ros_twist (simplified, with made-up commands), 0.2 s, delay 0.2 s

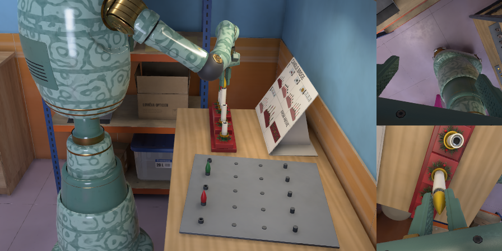R 486 -282 219, 0 -1 -100, -97 24 0, 18. L 397 262 271, 1 0 -100, 0 -100 0, 110. Base. Camera -767 -1257 849, 65 60 -47, 69 -72 1

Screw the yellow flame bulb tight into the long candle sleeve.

right_twist: {linear: {x: 0.000, y: 0.002, z: -0.001}, angular: {x: -0.03, y: -0.02, z: -2.06}}
right_gripper: {position: 0.012}
left_twist: {linear: {x: 0.000, y: 0.000, z: 0.000}, angular: {x: 0.00, y: 0.00, z: 0.00}}
left_gripper: {position: 0.110}
cmd_vel: {linear: {x: 0.000, y: 0.000}, angular: {z: 0.00}}
